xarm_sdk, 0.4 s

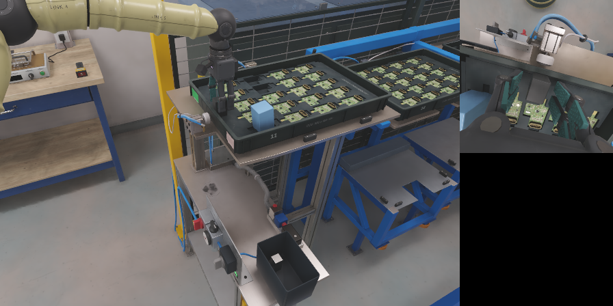R 803 -524 497, 0 0 -100, 72 69 0, 62. Camera -2 -836 1007, 72 25 -64, 33 -94 0
arm.set_servo_cartesian([802.7, -523.7, 496.7, -179.8, -0.1, 133.6])
arm.set_gripper_position(471)

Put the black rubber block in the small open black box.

arm.set_servo_cartesian([803.1, -523.7, 496.8, -179.8, 0.0, 133.6])
arm.set_gripper_position(128)
